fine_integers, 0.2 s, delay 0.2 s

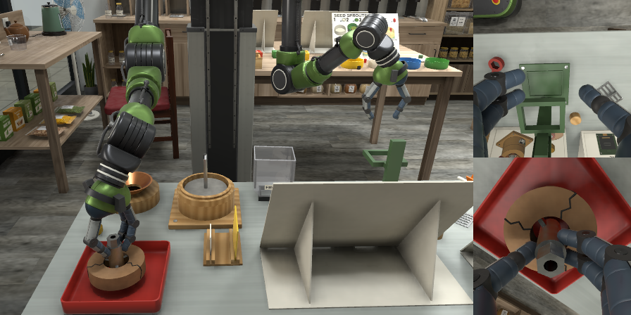R 734 -240 833, 0 0 -100, -75 66 0, 19, tips 0 -22 145, 12 14 146, -12 15 146. L 345 453 983, 0 0 -100, 13 99 0, 55, tips 0 37 145, 12 -35 146, -12 -36 146. Base. Camera 1419 -36 1356, -90 6 -43, 6 100 1
73402,-23995,83282,-12888,28617,25,1904,0,-2200,14452,1152,1378,14589,-1151,1450,14612,34534,45285,98251,-1991,-31347,-27,5511,0,3676,14530,1151,-3537,14647,-1152,-3553,14649,0,0,0

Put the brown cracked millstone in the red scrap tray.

73302,-23970,83188,-12879,28592,-14,423,0,455,13319,1151,-902,13426,-1151,-1115,13235,34476,45321,98263,-1992,-31355,-29,5549,0,3703,14533,1152,-3583,14626,-1152,-3514,14655,1,1,-2
